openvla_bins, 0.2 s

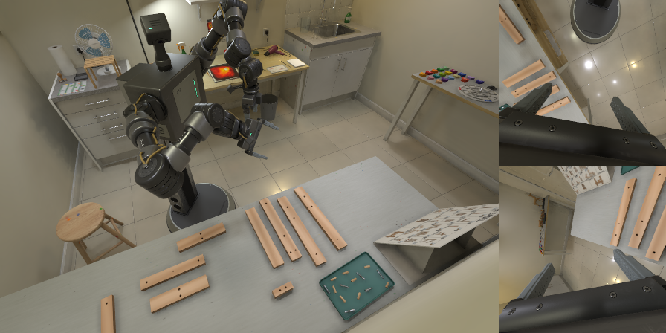R 77 -93 879, 81 24 54, -35 93 10, 110. L 7 -222 1007, 2 69 73, 28 -70 66, 110. Base. Camera 975, -2 -69 -73

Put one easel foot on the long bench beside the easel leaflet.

123 138 128 125 122 126 162 128 128 128 128 128 128 255 128 128 128
